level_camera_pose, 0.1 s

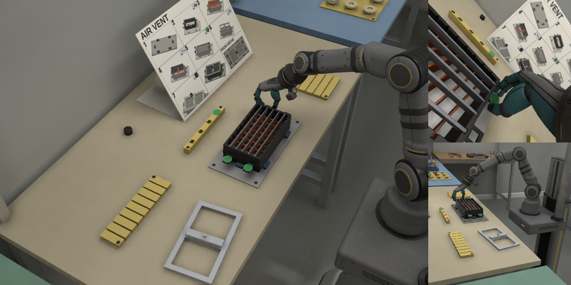R 143 1019 1157, 0 100 0, -87 1 50, 25, tips 13 21 104, 20 57 105, 5 58 105. Base. Camera 1922, -1 71 70, 100 2 0
R536755539500600500413501550025t500500500i500500500m500500500 B500500500

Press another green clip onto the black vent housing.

R536753539500600500413501550019t500505500i500497501m500495500
